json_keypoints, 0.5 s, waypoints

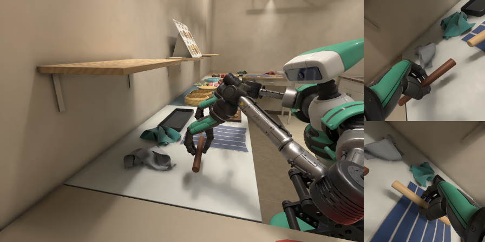R 603 1 89, 0 0 -100, 100 0 0, 19, tips 15 30 124, 22 64 125, 4 64 125, -12 62 122, -28 62 109. L 585 263 88, 0 0 -100, -100 1 0, 18, tips 15 -30 124, 21 -64 125, 4 -63 125, -13 -61 122, -28 -60 109. Base. Camera 484 875 406, 24 -91 -33, -97 -26 0
{"right": {"points": [602.1, 1.0, 209.0, 583.2, 0.7, 88.9, 622.1, 0.5, 89.1], "thumb": [14.8, 30.1, 123.8], "index": [21.6, 64.1, 125.3], "middle": [4.0, 64.1, 124.7], "ring": [-12.4, 62.1, 122.3], "little": [-27.5, 62.0, 109.1]}, "left": {"points": [584.5, 263.0, 208.1, 565.3, 263.2, 88.1, 603.7, 262.7, 88.1], "thumb": [15.3, -29.9, 124.0], "index": [21.2, -64.0, 124.8], "middle": [4.1, -62.7, 125.4], "ring": [-12.5, -61.5, 121.6], "little": [-27.7, -60.0, 109.4]}, "base": [0.0, 0.0, 0.000]}

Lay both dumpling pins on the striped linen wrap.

{"right": {"points": [601.7, 0.4, 209.5, 590.3, 0.2, 89.4, 614.5, 0.1, 89.6], "thumb": [13.7, 39.6, 121.1], "index": [21.4, 59.1, 124.1], "middle": [4.0, 62.7, 124.2], "ring": [-11.9, 58.2, 121.2], "little": [-27.9, 61.8, 109.1]}, "left": {"points": [584.3, 262.6, 208.6, 572.4, 262.8, 88.6, 596.3, 262.6, 88.6], "thumb": [14.7, -40.0, 121.1], "index": [21.0, -58.6, 123.3], "middle": [4.3, -59.3, 123.4], "ring": [-12.9, -59.3, 121.0]}, "base": [-65.7, -72.9, -0.004]}
